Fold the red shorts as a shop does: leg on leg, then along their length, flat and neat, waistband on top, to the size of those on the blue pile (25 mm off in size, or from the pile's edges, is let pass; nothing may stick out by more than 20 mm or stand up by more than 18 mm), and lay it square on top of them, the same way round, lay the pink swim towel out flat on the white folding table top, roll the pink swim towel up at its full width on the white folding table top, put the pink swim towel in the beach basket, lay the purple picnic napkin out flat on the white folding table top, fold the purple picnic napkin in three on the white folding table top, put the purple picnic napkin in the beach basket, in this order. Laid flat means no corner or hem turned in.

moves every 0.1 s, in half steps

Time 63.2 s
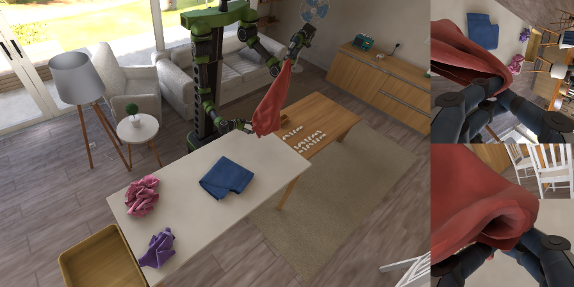C548 R588782542594527482473532409000t500494645i512505647m488504647e496774615 L620664578452568444456427449000t500502644i512495648m488503644e632720643

R450444463520504502500 L539542536505502496500
R450446463518504504500 L540540535
R454440465517504505500 L538544531505500496500
R461434470517504505500 L535550528503498495500
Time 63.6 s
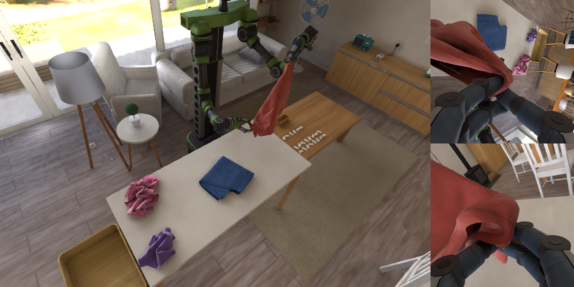C548 R580773535593531483470541414000t500494645i512505647m488504647e495773612 L627671583453570446454429447000t500502644i512495648m488503644e635724648

R468426472514504504500 L533554525505496493500
R470422475514504504500 L531556524506496495500
R472420474512504506500 L532556521506496495500
R470420475515504506500 L532558521505498496500
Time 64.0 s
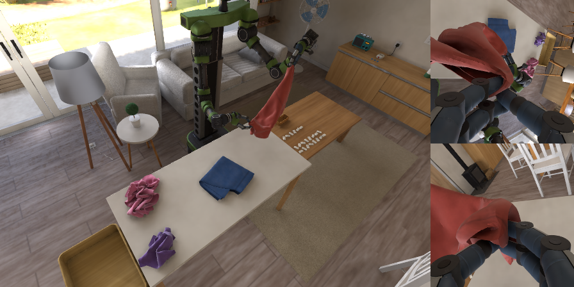C548 R575761531592535483467547418000t500494645i512505647m488504647e495771607 L632680587456573448453431444000t500502644i512495648m488503644e635729652

R472420474515502506500 L532558521505496496500
R473420475515502506500 L532558521505496496500
R473420475512502506500 L532558521505496493500
R471422477512504506500 L532558521505496493500
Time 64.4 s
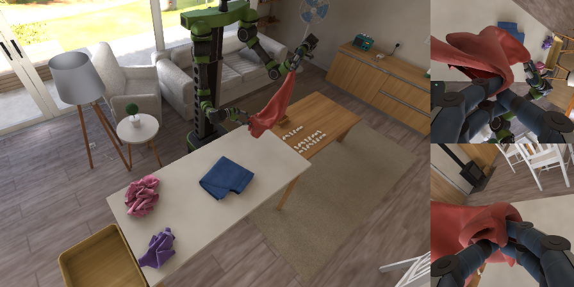C548 R571748526591540485465552422000t500494645i512505647m488504646e496769599 L638689589458575449453434441000t500502644i512495648m488503644e635734657

R471422477512504506500 L532558521506496495500
R470420475515504506500 L532558521506496495500
R471420477515502506500m500475485 L532558521
R471420477515502506500 L532558521506498495500
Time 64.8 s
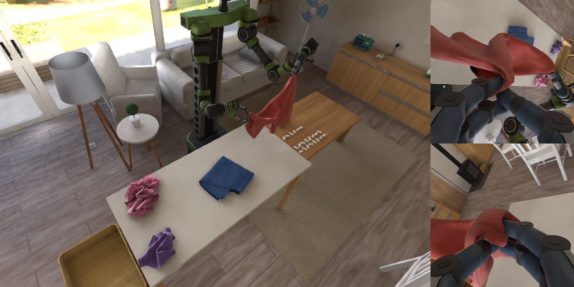C548 R566735522589544487461556427000t500494645i512505647m488503646e496764591 L643699592461578450453437438000t500502644i512495648m488503644e634739661

R473420475513502507500 L532558521506496495500
R473420475512504506500 L532558521506496495500
R473420475512504506500 L532558521503496495500
R470422475514504504500 L532558521503496495500
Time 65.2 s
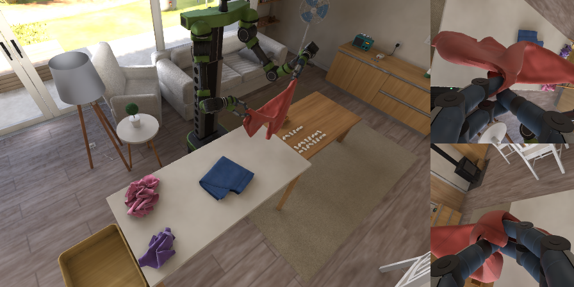C548 R562722518587548489458560432000t500494645i512505647m488503646e495758581 L649708595464580452452440436000t500502644i512495648m488503644e633743665

R478438482511502504500 L525544516505498496500
R486462488 L514526512503498498500
hold
R496496501 L501504504
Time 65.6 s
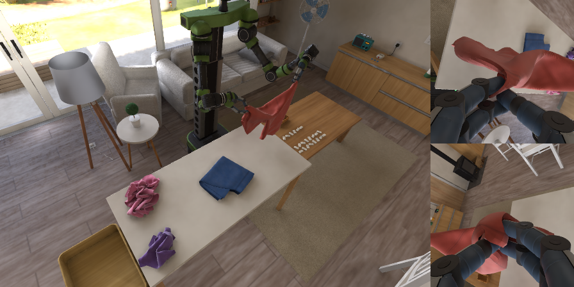C548 R559714515586551491456563436000t500494645i512505647m488503646e495754575 L652714597466582453452442434000t500502644i512495648m488503644e632745667

hold
hold
hold
hold
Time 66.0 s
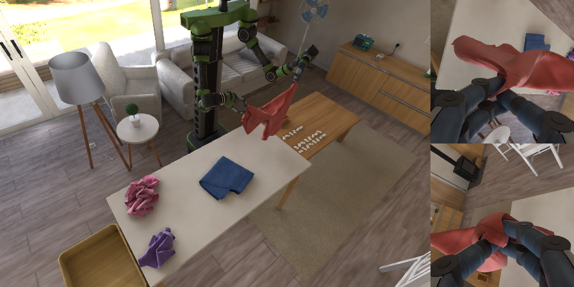C548 R559714515586551491456563436000t500494645i512505647m488503646e495754575 L652714597466582453452442434000t500502644i512495648m488503644e632745667

hold
hold
hold
hold
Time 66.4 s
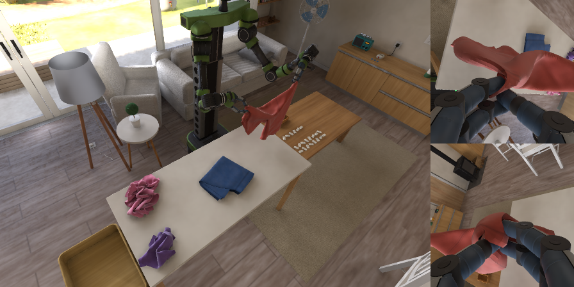C548 R559714515586551491456563436000t500494645i512505647m488503646e495754575 L652714597466582453452442434000t500502644i512495648m488503644e632745667

hold
R501496504501500502500 L498502504
R508478514509498505500 L494518502502500499500
R519458524517496509500 L487536500
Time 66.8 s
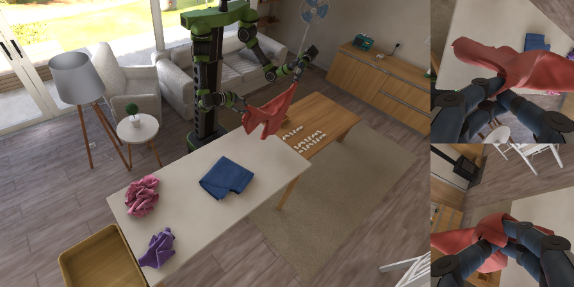C548 R559714515586551491456563436000t500494645i512505647m488503646e495753575 L652714597466582453452442434000t500502644i512495648m488503644e632745667

R525442531524494511500 L483550498503500498500
R529436533528492513500 L480556498503500498500
R529434533528492513500 L480558498503500498500
R527432535528492513500 L480558498503500498500
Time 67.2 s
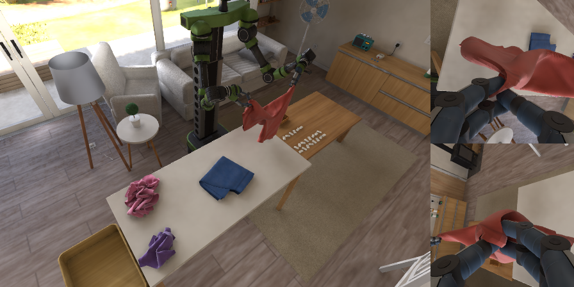C548 R564704520582558503453568444000t500494645i512505647m488503646e499747569 L649723596467583455451444433000t500502644i512495648m488503644e627750668

R529432536528492513500 L480558498503500498500
R529430536530492512500 L479558499503500498500
R529432536530492512500 L479558499503500498500
R529432536528492513500 L479556499503500498500
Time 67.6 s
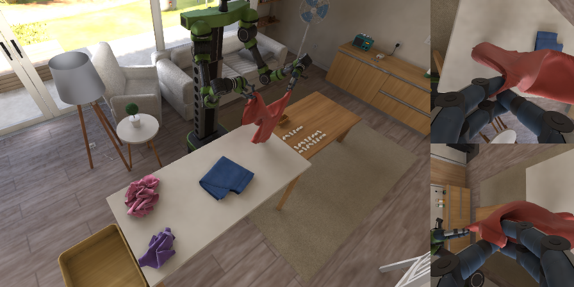C548 R568693526577562516450573453000t500494645i512505648m488503646e504739563 L646732595468584456451446432000t500502644i512495648m488503644e622755670

R526434536528492513500 L479558499505500496500
R527432535528492513500 L480556498
R527434535530494515500 L480558498505500496500
R530434538528494513500 L478558497
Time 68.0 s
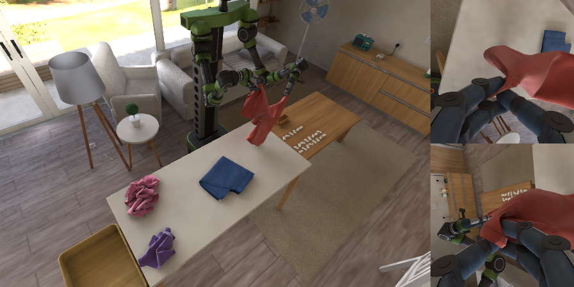C548 R573682531571564530446576463000t500494645i512505648m488503646e510730558 L643741595470586458450448431000t500502644i512495648m488503644e617759672

R533442542520496510500 L472558494503500498500
R537448547 L467560490503500498500
R542454551 L463560486503500495500
R542456553 L460562485
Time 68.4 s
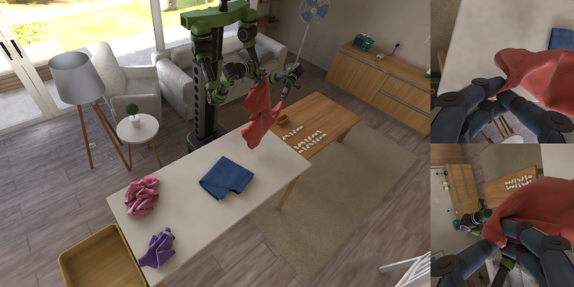C548 R579674538567565537443576469000t500494645i512505648m488503646e515725557 L638751593471587460449451430000t500502644i512495648m488503644e610763674

R545458554 L460562485503500495500
R542458553 L460562485
R542458553 L462562484505498496500
R542458553 L461562483
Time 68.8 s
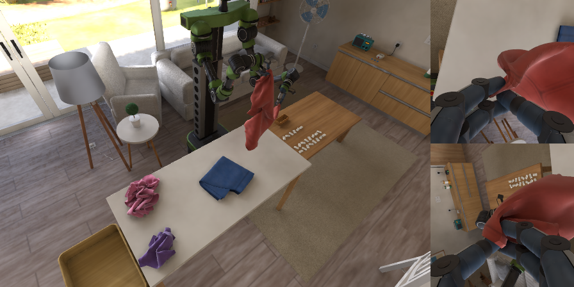C548 R586667546567565537443576469000t500494645i512505648m488503646e522721558 L632761590473588462448453429000t500502644i512495648m488503644e604766676

R544458552 L461562483505500496500
R545458554 L459562484505500496500
R545460554 L460562485
R541462552 L460560485503500498500
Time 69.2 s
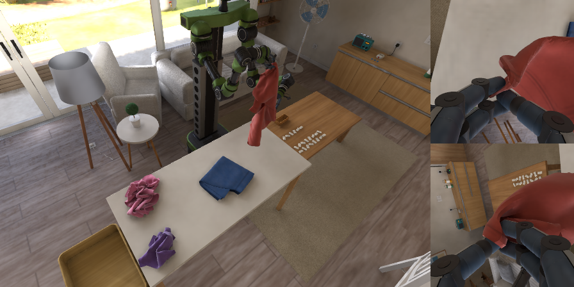C548 R594660554567565537443576469000t500494645i512505648m488503646e529718560 L626771587475590464447456427000t500502644i512495648m488503644e598769678

R528472539 L473544491
R516484523 L483524495502500499500
L494510499
hold
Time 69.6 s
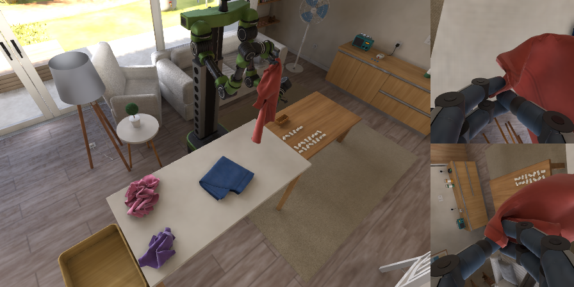C548 R598657559567565537443576469000t500494645i512505648m488503646e533715561 L623776586475590465447457427000t500502644i512495648m488503644e595770679

hold
R497500502
hold
Lt500476485i500524487m500513493
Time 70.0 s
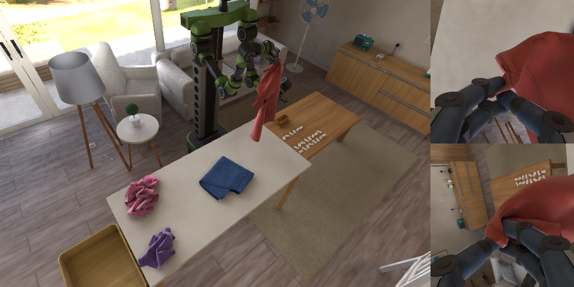C548 R597657559567564537444576469000t500494645i512505648m488503646e533715561 L623776586475590465447457427000t500502644i512495648m488503644e595770679

Lt500507504i500493503m500482507
L498502501t500547508i500457505m500444509
Lt500565504i500436500m500435505
Lt500565496i500442496m500445499
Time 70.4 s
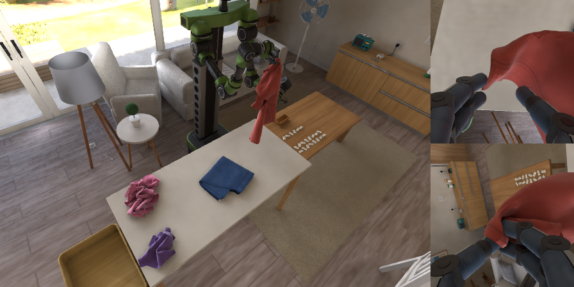C548 R597657559567564537444576469000t500494645i512505648m488503646e533715561 L623777585475590465447457427058t500537653i512463654m488462654e595770679

Lt500539492i500462492m500464492
Lt500517494i500484494m500481494
Lt500505498i500493497
Li500498499
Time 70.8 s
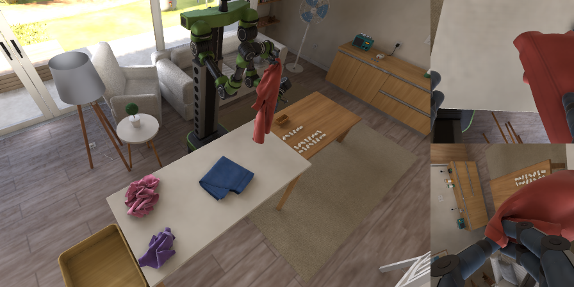C548 R597657559567564537444576469000t500494645i512505648m488503646e533715561 L623777585475590465447457427126t500575646i512427647m488429647e595770679

hold
hold
hold
hold
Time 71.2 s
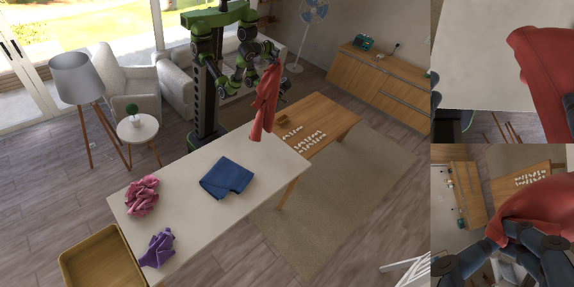C548 R597657559567564537444576469000t500494645i512505648m488503646e533715561 L622777585475590465447457427126t500575645i512426646m488427647e595770679

hold
hold
hold
L498500501
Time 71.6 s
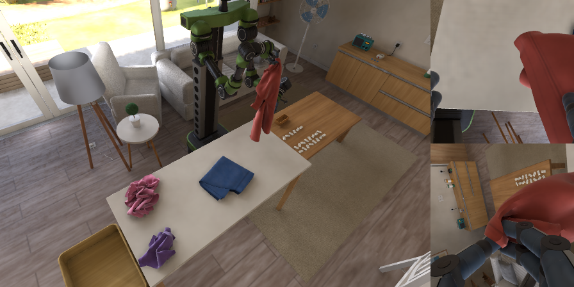C548 R597657559567564537444576469000t500494645i512505648m488503646e533715561 L623777585475590465447457427126t500575645i512426646m488427647e595770679

hold
L499500498
hold
hold
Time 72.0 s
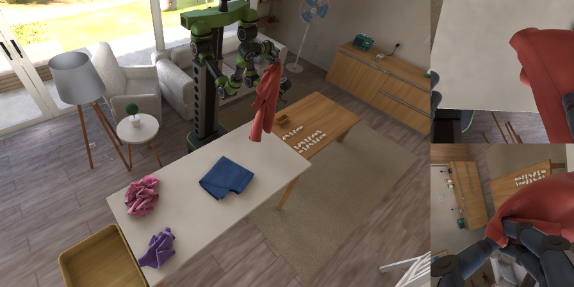C548 R597657559567564537444576469000t500494645i512505648m488503646e533715561 L622776585475590465447457427126t500575645i512426646m488427647e596770679

hold
hold
hold
L519482528494500505500
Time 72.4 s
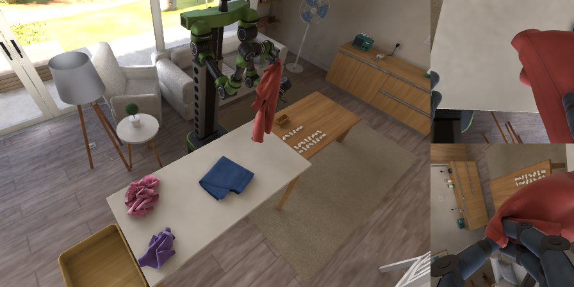C548 R597657559567564537444576469000t500494645i512505648m488503646e533715561 L622776585475590465447457427126t500575645i512426646m488427647e596770679

L541464552487500510500
L561448574483500511500
L568444579481500512500
L572442581481500512500
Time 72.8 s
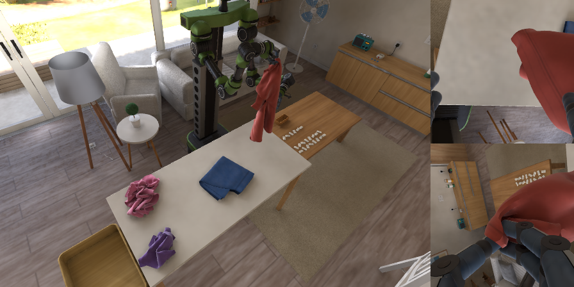C548 R597657559567564537444577469000t500495645i512505648m488503646e533715561 L630769594470586458450449430126t500575645i512426646m488427647e599770682

L572442581481500515500
L569442581481500515500
L566444578481500515500
L556448571479494512500
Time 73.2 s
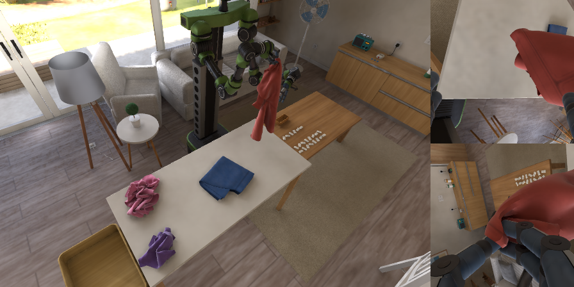C548 R598657559567564537444576469000t500495645i512505648m488503646e533715561 L642760606464578449454438436126t500575645i512426646m488427647e605769686

L546452561475486510500
L535456554472478510500
L530458550469476509500
L530460550469474509500
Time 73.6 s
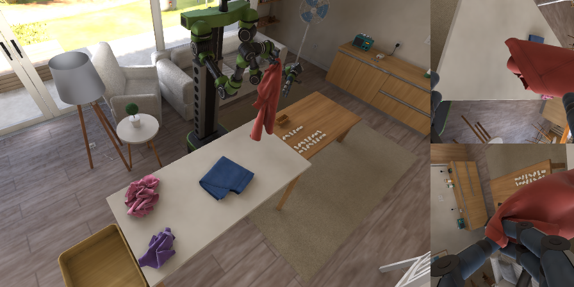C548 R598657559567564537444576469000t500495645i512505648m488503646e533715561 L648753614465569437462428442126t500575645i512426646m488427647e605770692

L530460550469474509500
L530460550469474509500
L530460550469474509500
L528460552469474509500
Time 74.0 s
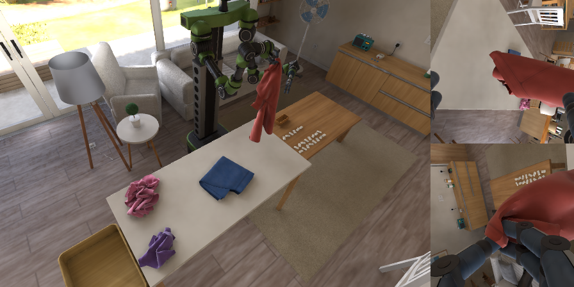C548 R598657559567564537444576469000t500495645i512505648m488503646e533715561 L654745623473554420476416452126t500575645i512426646m488427647e601772698

L530460550468474508500
L527460550466474509500
L528460549466474509500
L527462547467474510500
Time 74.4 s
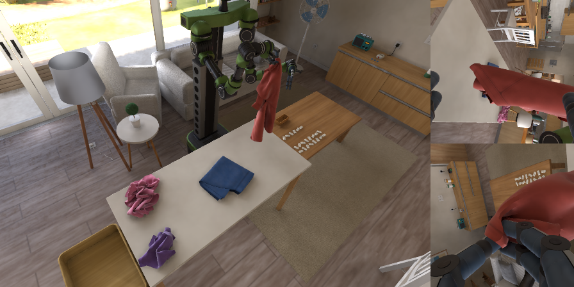C548 R598657559567564537444576469000t500495645i512505648m488503646e533715561 L659738630483537409486407465126t500575645i512426646m488427647e595774702

L528464545471476508500
L519476534479482506500
L510486520
hold
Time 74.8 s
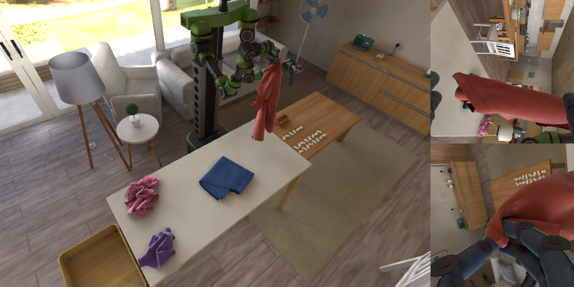C548 R598657559567564537444576469000t500495645i512505648m488503646e533715561 L663733636492525403493403476126t500575645i512426646m488427647e592775704

hold
hold
hold
hold
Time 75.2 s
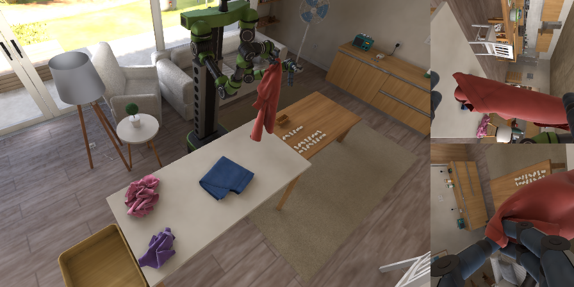C548 R598657559567564537444576469000t500495645i512505648m488503646e533715561 L664732636493524403494403477126t500575645i512426646m488427647e591775704

hold
hold
hold
hold
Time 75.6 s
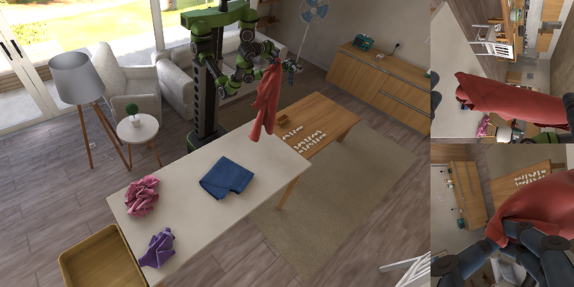C548 R598657559567564537444576469000t500495645i512505648m488503646e533715561 L664732636493524403494403477126t500575645i512426646m488427647e591775704

hold
hold
hold
hold
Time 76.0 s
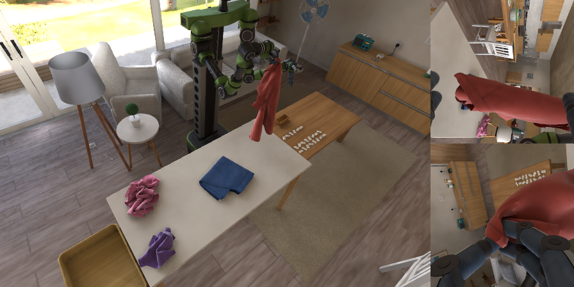C548 R598657559567564537444576469000t500495645i512505648m488503646e533715561 L664732636493524403494403477126t500575645i512426646m488427647e591775704

hold
hold
hold
hold
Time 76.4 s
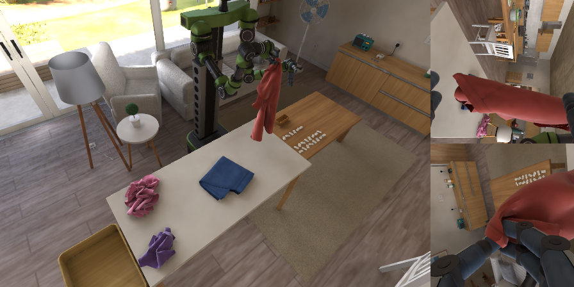C548 R598657559567564537444576469000t500495645i512505648m488503646e533715561 L664732636493524403494403477126t500575645i512426646m488427647e591775704

hold
hold
hold
hold
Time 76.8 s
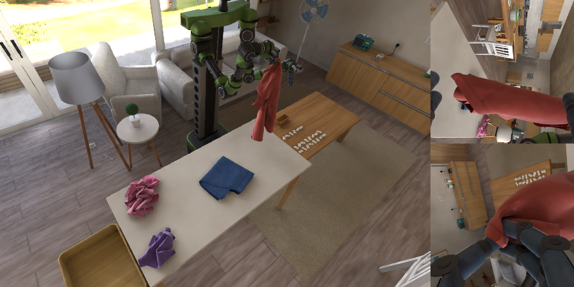C548 R598657559567564537444576469000t500495645i512505648m488503646e533715561 L664732636493524403494403477126t500575645i512426646m488427647e591775704

hold
hold
hold
hold
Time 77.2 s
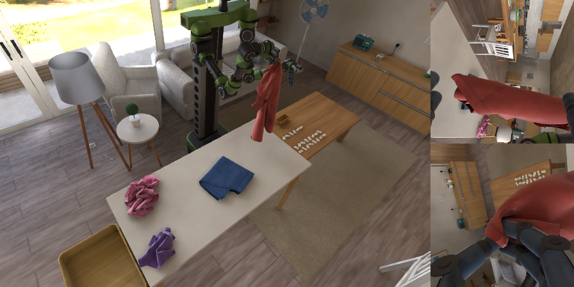C548 R598657559567564537444576469000t500495645i512505648m488503646e533715561 L664732636493524403494403477126t500575645i512426646m488427647e591775704

hold
hold
hold
hold
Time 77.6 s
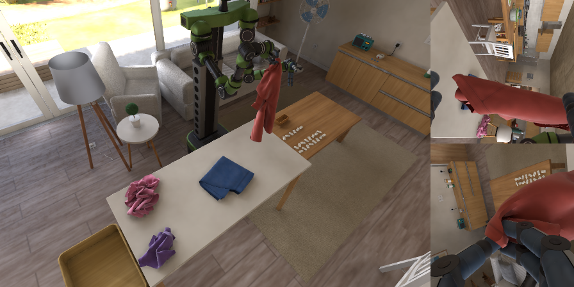C548 R598657559567564537444576469000t500495645i512505648m488503646e533715561 L664732636493524403494403477126t500575645i512426646m488427647e591775704

hold
hold
hold
L489508486499496486500
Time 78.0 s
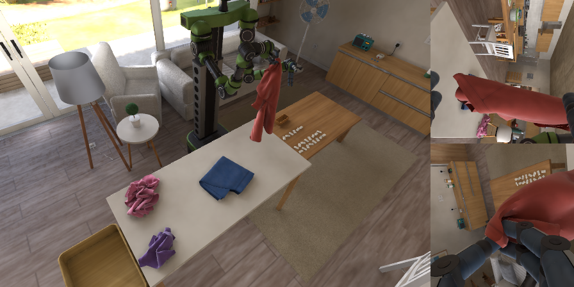C548 R598657559567564537444576469000t500495645i512505648m488503646e533715561 L664732636493524403494403477126t500575645i512426646m488427647e591775704

R499500498 L479516471499494473500
R500500497500502500500 L472522458497492461500
R501500492 L470522455497492457500
R503500490500504500500 L469522458495490455500
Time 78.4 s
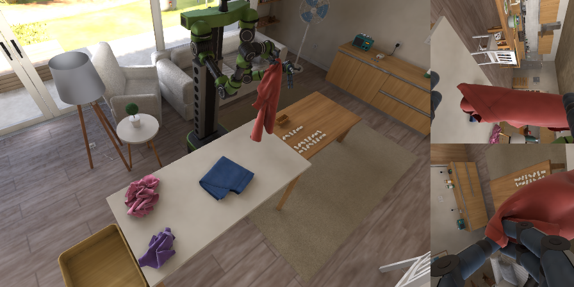C548 R598657558567565536443576469000t500495645i512505648m488503646e533715561 L661735631500523403478405477126t500575645i512426646m488427647e587776703

R504498486500506500500 L468518459497490454500
R505498483500508500500 L465516462495492455500
R508500481502508499500 L461514464495492455500
R508500478500510497500 L461512467495492455500
